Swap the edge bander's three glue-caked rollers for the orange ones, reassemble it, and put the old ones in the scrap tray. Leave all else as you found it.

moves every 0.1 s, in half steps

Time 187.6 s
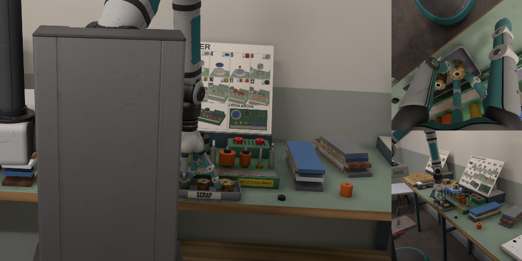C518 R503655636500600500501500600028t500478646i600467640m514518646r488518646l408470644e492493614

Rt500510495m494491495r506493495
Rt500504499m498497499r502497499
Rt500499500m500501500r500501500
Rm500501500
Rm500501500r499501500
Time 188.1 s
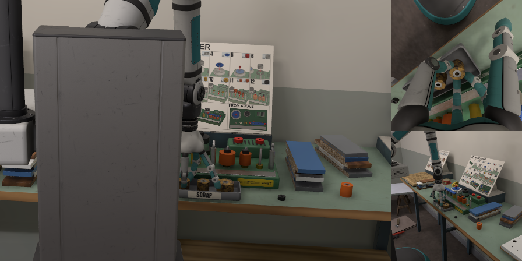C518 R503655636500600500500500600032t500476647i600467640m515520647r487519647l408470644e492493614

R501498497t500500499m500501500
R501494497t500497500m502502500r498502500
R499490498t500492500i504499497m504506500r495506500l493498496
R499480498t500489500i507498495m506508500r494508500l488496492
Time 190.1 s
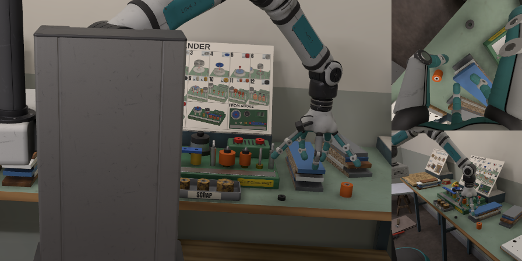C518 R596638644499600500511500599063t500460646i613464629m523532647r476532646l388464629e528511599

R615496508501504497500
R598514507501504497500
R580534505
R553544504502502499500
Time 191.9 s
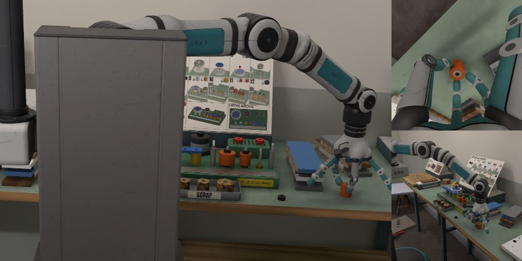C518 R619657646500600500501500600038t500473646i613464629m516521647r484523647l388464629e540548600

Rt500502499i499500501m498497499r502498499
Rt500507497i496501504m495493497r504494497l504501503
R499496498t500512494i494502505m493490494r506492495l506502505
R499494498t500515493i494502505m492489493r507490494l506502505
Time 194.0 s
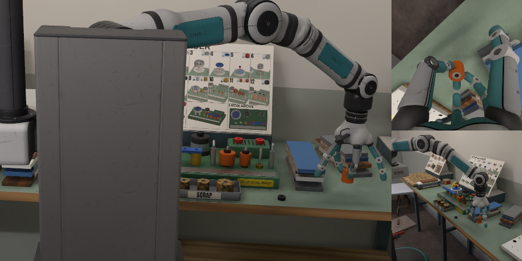C518 R619646646500600500500500600029t500477645i592471644m513518646r487518645l410471645e539538599

R480458506
R450442518500498500500t500509496i499500500m496492496r504493497
R416440529t500508496r504494497
R394442539500498500500t500509496i498500500r504493496
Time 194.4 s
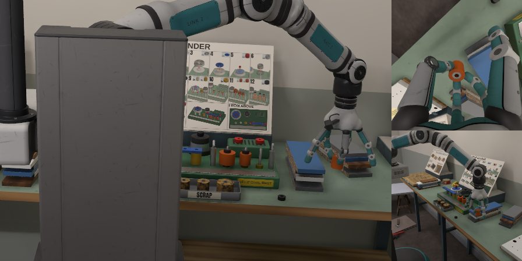C518 R608636650500600500500500600029t500477645i590471645m513518646r487518645l410471645e533522601

R382450542t500510495m494491495r505492495
R380454543498496501500t500512494m494490494r506491495
R380456543t500513494m493490494
R382458542
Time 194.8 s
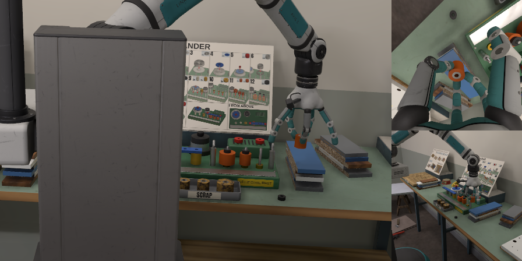C518 R582626660501600500497500600028t500477646i589471645m513517646r487518645l410471645e519504604

R386466541501498502500
R405492534
R428518525499498503500t500510495i500500501m495492496r504492496
R457536514t500509496m496493497r504493497
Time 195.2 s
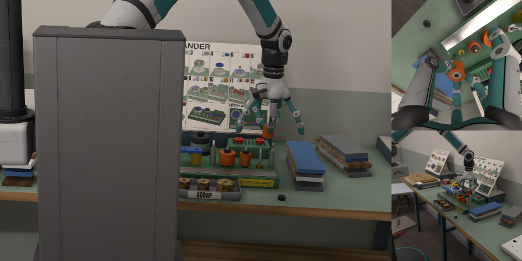C518 R561624668500600500496500600028t500477646i589471645m513518646r487518645l410471645e509497607

R480540506500498500500t500508496m496494497r503494497
R494526499
R499510498
hold
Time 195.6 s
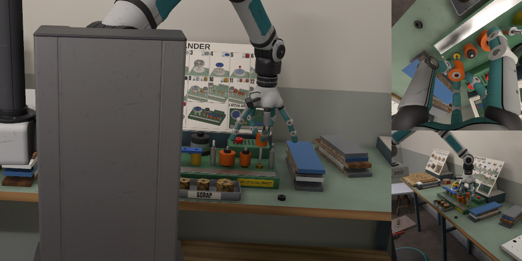C518 R558630669500600500495500600029t500477646i589471646m513518646r487518645l410471645e509500610

R498498497
hold
hold
R499504498
R499510498502500499500
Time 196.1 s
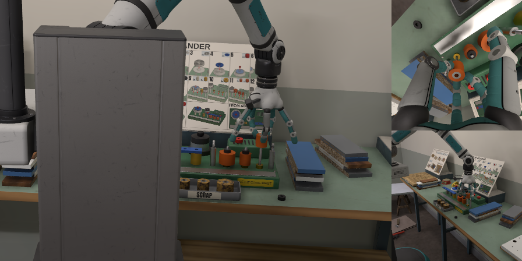C518 R558631669500600500495500600029t500477646i589471646m513518646r487518645l410471645e509500610

R499514498
R498514497501500497500
hold
R496500498
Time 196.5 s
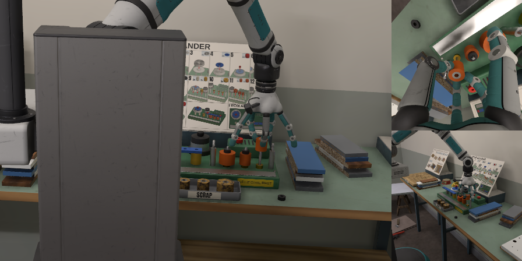C518 R558634669502600500495500600029t500477646i589471646m513518646r487518645l410471645e510501611

hold
R499498498
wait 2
R499512498
R499526498
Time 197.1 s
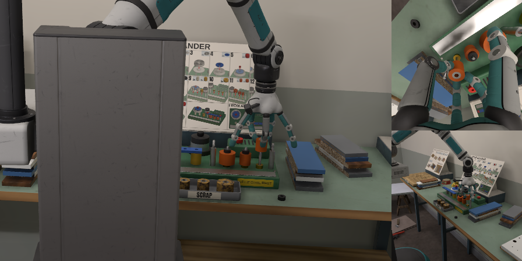C518 R558635669502600500495500600029t500477646i589471646m513518646r487518645l410471645e510502611

R499532498
R499530498
R499530498
R498528497
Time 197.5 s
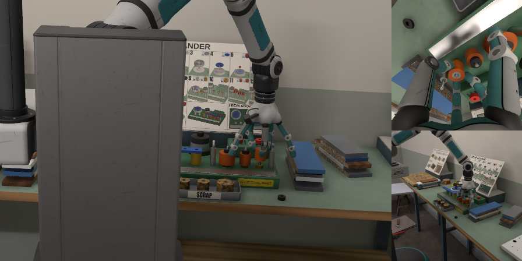C518 R558643669501600500495500600029t500477646i589471646m513518646r487518645l410471645e512507614

R498518497
R499508498
R499502498
hold
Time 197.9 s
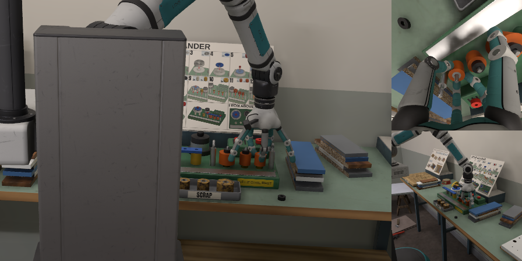C518 R558646669502600500495500600029t500477646i589471646m513518646r487518645l410471645e513509615

hold
Rt500504498m498497499r502497498
Rt500499500m500499500r500499500
Rm500501500r500501500
Rm501501500r499501500
Rt500499500
R498496497m501501500r499501500
R499492498t500495500i502500499m503504500r497504500l498500499
R499488498t500492500i512496493m505508500r495507501l488496494
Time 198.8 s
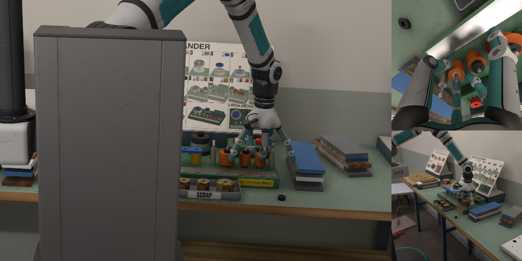C518 R558645669502600500495500600035t500474646i589471646m515520647r485520645l410471645e512508614

R499478498i517495490m505507500r495507501l484495490
R498464497i516495489l486495491
R500440493500498500500i511497492l491497493
R503424486i508497493m501501500l491497493
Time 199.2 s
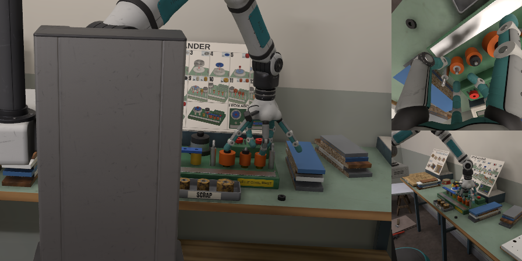C518 R558637668502600500495500600050t500467646i606466635m519527647r481527646l394465635e511503612

R507436471499498503500i506498495l493498494
R513462458499496503500i504498496
R519498442499496503500
R525530429501496502500
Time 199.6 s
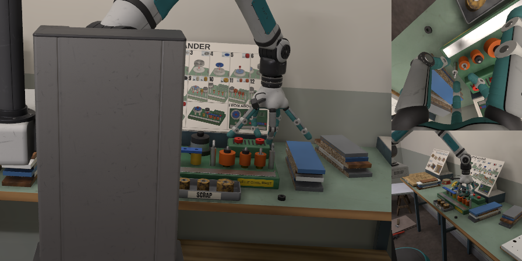C518 R561628661501600500492500600051t500467646i612463630m520527647r480527646l388464630e510496605

R530558414500496500500i502500498
R532570407500496500500i503499497
R530574411500496500500
R526572423499494498500
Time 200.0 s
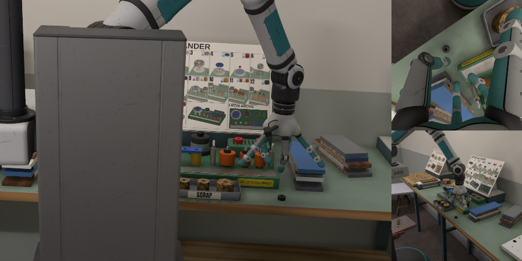C518 R569644641499600501489499599051t500467646i611464631m520527647r480527646l388463630e520501601

R517558449
R506540472
R500522488
R498510497
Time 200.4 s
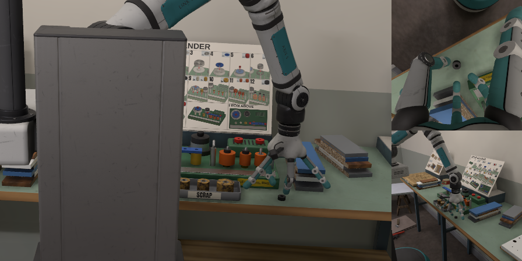C518 R571654633500600500487500599051t500467646i611464631m520527647r480527646l388463630e525507600

hold
hold
hold
R499512498500498500500t500502500i502500498m498497500r502498500
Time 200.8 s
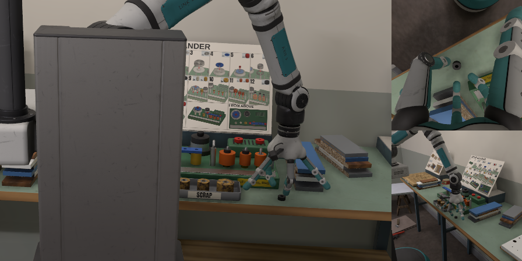C518 R571655633500600500487500599051t500467646i611464631m520527647r480527646l388463630e525507600

R499524498t500506500m496495500r504495500
R499530498t500509500m494492500r506492500
R499526498t500511500i502499498m493491500r507491500
R498516497t500511500m493490500r507490500
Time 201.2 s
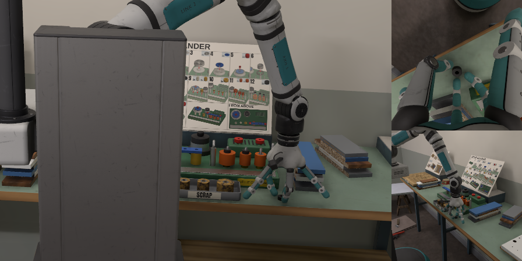C518 R571661633500600500486500599030t500477646i611464631m514519647r486519647l388463630e527512601

Rt500511501m493491500r507491500
Rt500502499m498497499r502497499
Rt500506497i499501501m496494497r504494497l503501502
Rt500510493i496502504m494491494r506492494l506502505
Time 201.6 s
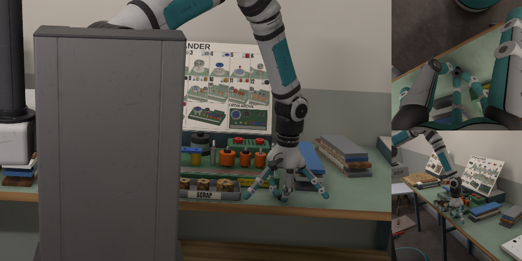C518 R571661633500600500486500599018t500483646i610464632m510514646r490513646l389464631e528512601

Rt500511494i493502506l506502505
R497496499i493502506l506502505
R497494499i494502505l506502505
R499490498i495502504l506502505
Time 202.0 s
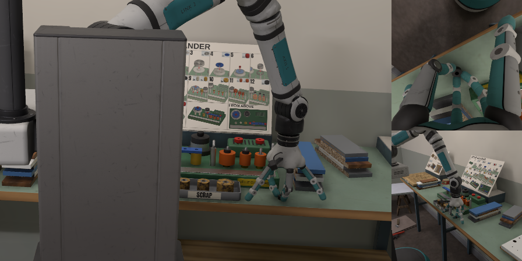C518 R571661633500600500486500599017t500483645i603467638m510513646r491513646l396466637e527512601

R498482501l506502504
R493462512500502500500l506502504
R487442528500506500500i499500501l506502503
R479426552500508500500l506502503
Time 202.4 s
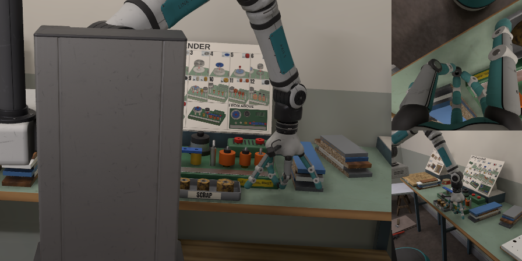C518 R570651638500600500489500599017t500483645i600468640m510513646r491513646l404469641e524507601

R472418571500508500500l506502503
R469416580500508500500l506502503
R468418583501508502500
R469428577501508502500
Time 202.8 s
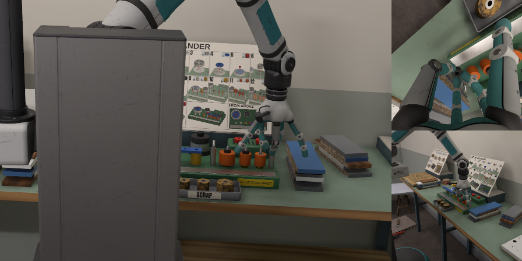C518 R563633656500600500495500600017t500483645i600467640m510513646r491513646l410471644e514499604

R472444571500506500500
R477474556500504500500
R482502543501504502500
R489524524501504502500
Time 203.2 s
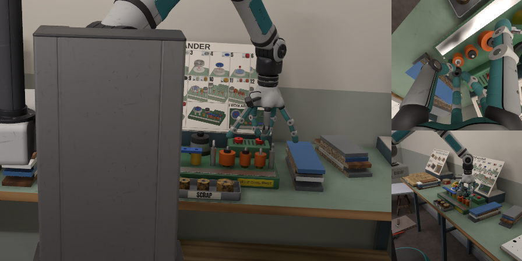C518 R558630668500600500499500600017t500483645i600467640m510513646r491513646l410471645e509499609

R495532508
R497522499502502499500
R499510498
hold
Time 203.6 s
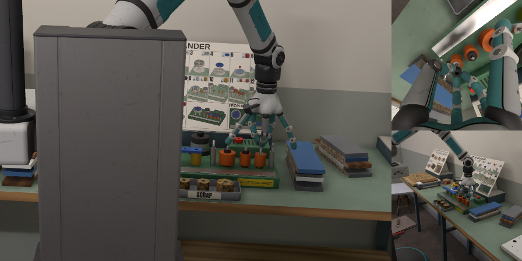C518 R558635668500600500500500600017t500483645i600467640m510513646r491513646l410471645e510502611

hold
hold
R499502498
R499508498
R499514498
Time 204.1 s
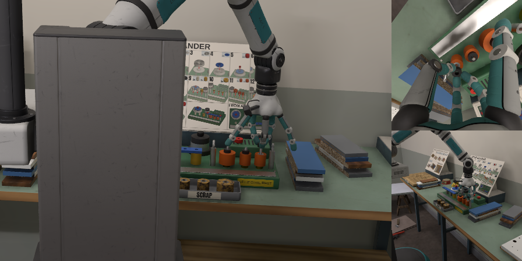C518 R558636669500600500500500600017t500483645i600467640m510513646r491513646l410471645e511503611

R498514497
R498508497
R499502498500500500500
R499498498
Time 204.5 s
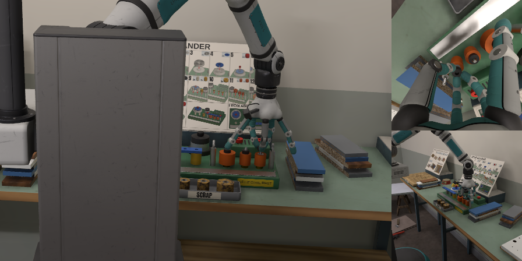C518 R558638668500600500500500600017t500483645i600467640m510513646r491513646l410471645e511504612

hold
R499498498
R499508498
R499516498
R499514498
